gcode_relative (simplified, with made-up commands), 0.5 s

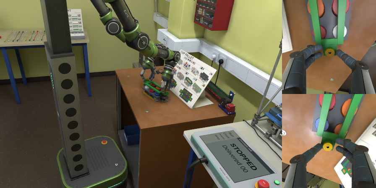R 517 -152 89, 2 2 -100, 87 49 3, 35, tips 0 -26 146, 12 25 146, -12 25 147. L 489 48 90, 3 1 -100, -100 1 -3, 36, tips 0 27 145, 12 -26 147, -12 -26 146. Base. Camera -277 -1238 826, 42 76 -50, 88 -47 4

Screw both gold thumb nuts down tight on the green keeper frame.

T1 G91 G1 X-0.1 Y-0.7 Z0.9 A-0.2 B0.2 C61.5 S34.8
T2 G91 G1 X0.7 Y1.0 Z-0.5 A0.4 B-0.4 C61.3 S36.4
